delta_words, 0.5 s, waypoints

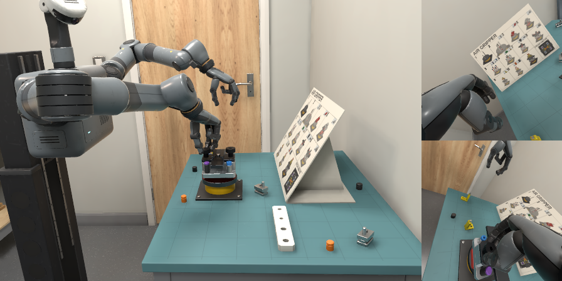R -36 323 1022, 0 100 -1, 67 1 75, 20, tips 16 28 123, 25 64 124, 6 64 124, -13 41 58. L 39 241 1336, 0 100 0, -100 0 10, 41, tips 17 -18 124, 26 -76 125, 6 -76 125, -13 -40 66. Base. Camera 467, -2 28 96, 100 6 0

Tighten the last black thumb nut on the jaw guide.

R right 2 near 1 cw 13 close 15t507543479i498479492m500477489r500501499 L right 1 close 1t500500500i500500500m500500500r500500500
